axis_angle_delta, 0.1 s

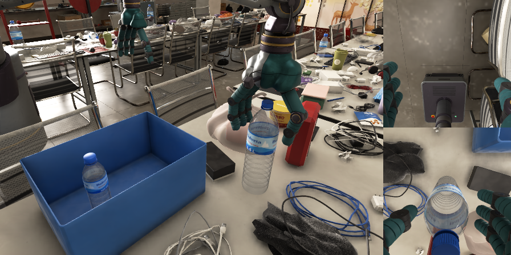R 590 -911 243, 0 0 -100, 0 100 0, 128, tips 0 -80 232, 37 76 235, 0 77 235, -37 76 235. L 718 -35 288, 0 0 -100, 0 -100 0, 202, tips 0 120 232, 37 -117 234, 0 -117 234, -37 -117 234. Camera -32 -1240 632, 60 62 -50, 72 -69 -1

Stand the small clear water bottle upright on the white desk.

right position: -0.6 0.3 4.7; rotation: 0.89 0.45 -0.09 0.2; gripper: 12.8; thumb: 0.0 0.1 0.0; index: 0.0 0.0 0.0; middle: 0.0 0.0 0.0; ring: 0.0 0.0 0.0
left position: 0.0 0.0 0.0; rotation: -0.62 -0.78 0.03 0.1
